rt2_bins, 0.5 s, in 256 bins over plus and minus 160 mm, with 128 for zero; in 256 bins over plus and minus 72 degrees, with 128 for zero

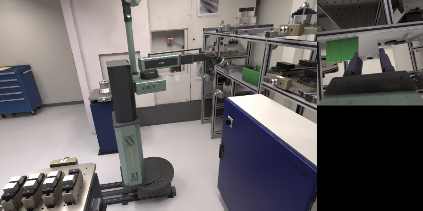R 772 32 423, 73 2 -69, -2 100 1, 44. Base. Camera -262 -1461 836, 23 89 -40, 96 -27 -6

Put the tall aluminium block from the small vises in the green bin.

0 210 78 174 126 91 123 161 128 128 128
